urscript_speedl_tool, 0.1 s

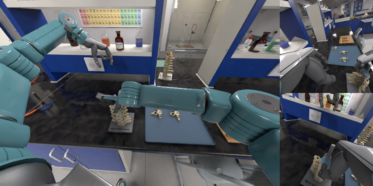R -116 355 320, -43 90 2, 7 2 100, 14, tips 18 26 107, 18 66 108, 6 44 66. L -186 201 488, 24 88 -40, -85 -1 -52, 29, tips 16 -16 125, 16 -77 126, 6 -44 74. Base. Head 23 40. Camera 527, 0 64 77, 100 0 0

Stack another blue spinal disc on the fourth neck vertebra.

speedl(in_tool([0.006, -0.002, 0.000, 0.00, 0.00, 0.00]), a=5) # right
rq_move(214) # right
set_thumb([0.001, -0.010, 0.001]) # right
set_index([0.000, 0.000, 0.000]) # right
set_middle([0.000, 0.000, 0.000]) # right
speedl(in_tool([0.000, 0.000, 0.000, 0.00, 0.00, 0.00]), a=5) # left
rq_move(178) # left
set_thumb([0.000, 0.000, 0.000]) # left
set_index([0.000, 0.000, 0.000]) # left
set_middle([0.000, 0.000, 0.000]) # left
set_base([0.000, 0.000, 0.00])
set_head([0.00, 0.00])
